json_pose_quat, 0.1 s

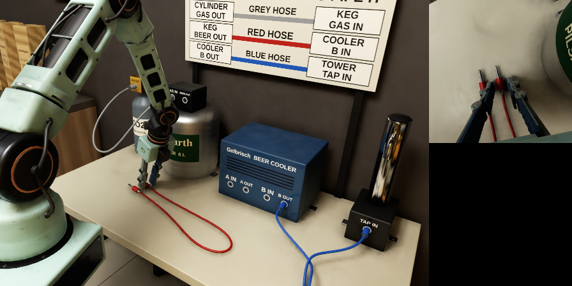R 528 22 789, 16 30 -94, 88 -47 0, 30. Base. Camera -338 -428 1358, 88 24 -41, 27 -96 3
{"arm": {"position": [0.528, 0.022, 0.789], "rotation": [0.090, -0.844, -0.506, -0.149], "gripper": 0.030}, "base": [0.000, 0.000, 0.000]}

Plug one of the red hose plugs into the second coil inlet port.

{"arm": {"position": [0.529, 0.023, 0.785], "rotation": [0.089, -0.844, -0.507, -0.149]}}
